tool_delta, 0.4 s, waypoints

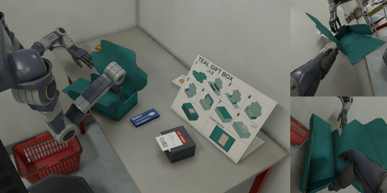R -127 868 1022, 23 97 8, -34 1 94, 90, tips 15 -6 124, 21 99 126, 4 99 125, -13 100 122, -28 100 105. L -365 946 1329, 25 95 -18, -78 31 55, 30, tips 56 -104 74, 27 -143 97, 5 -153 102, -17 -145 97, -39 -120 89. Base. Camera 1774, 0 66 75, 100 0 0

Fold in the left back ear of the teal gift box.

R517520500504515530499t500500500i500500500m500500500r500499500l500500500 L500500500500500500501t500500501i500500500m500500500r500501501l499497496 B500500500
